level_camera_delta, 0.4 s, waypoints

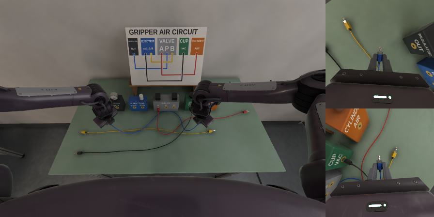R 222 629 342, 28 94 20, 57 0 -82, 15. L -313 644 347, -28 94 20, 59 0 80, 15. Base. Head 0 56. Camera 709, 0 83 56, 100 0 0

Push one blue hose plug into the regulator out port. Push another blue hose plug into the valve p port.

R403500505500451501485 L517497513501545499485
